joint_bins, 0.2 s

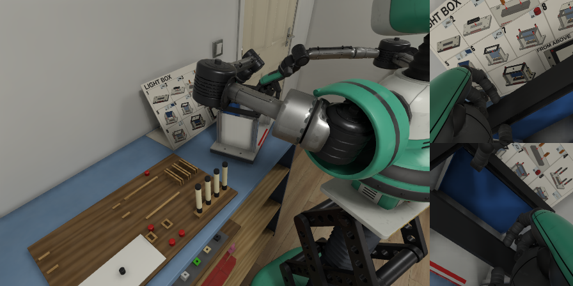R joints 90 38 -89 104 67 -61 35, 507 -27 1065, 0 -4 -100, 81 58 -3, 18, tips 17 24 106, 17 68 108, 7 45 63, -10 43 56, -22 42 51. L joints 102 33 -104 94 61 -84 101, 566 136 1069, 2 -3 -100, -81 -58 0, 18, tips 17 -24 107, 18 -69 108, 6 -45 63, -10 -43 56, -22 -42 50. Torso joints 351. Base. Camera -204 629 1554, 69 -39 -60, -50 -87 -1

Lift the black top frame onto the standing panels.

127 128 128 127 127 129 128 8 128 128 128 128 128 128 128 128 128 128 128 128 128 128 128 127 127 128 127 127 129 128 9 128 128 128 128 128 128 128 128 128 128 128 128 128 128 128 128 128 128 128
